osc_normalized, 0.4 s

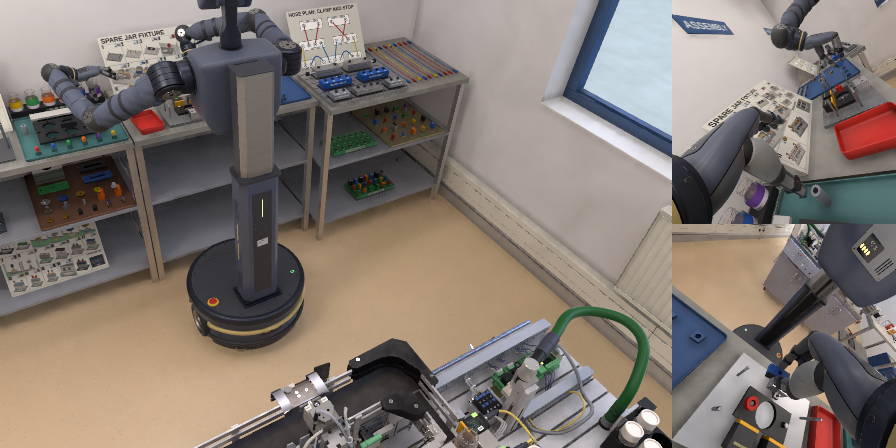R 450 -34 134, -3 0 -100, -100 -8 3, 3, tips 14 35 125, 15 61 126, 7 45 63, -10 43 56, -22 42 51. L 581 329 143, 15 -48 -86, -25 83 -50, 96, tips 15 12 123, 21 -106 124, 4 -106 125, -13 -107 122, -28 -104 102. Base. Camera -1597 701 1247, 61 -45 -65, -53 -84 8

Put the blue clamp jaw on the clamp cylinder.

[0.021, 0.299, -0.155, -0.008, 0.001, -0.149, 1.00, 0.000, 0.000, 0.000, 0.000, 0.000, 0.000, 0.000, 0.000, 0.000, 0.000, 0.000, 0.000, 0.000, 0.000, 0.000, 0.000, 0.000, 0.000, 0.000, 0.000, 0.000, -1.00, 0.000, 0.000, 0.000, 0.000, 0.000, 0.000, 0.000, 0.000, 0.000, 0.000, 0.000, 0.000, 0.000, 0.000, 0.000, 0.000, 0.000, 0.000]
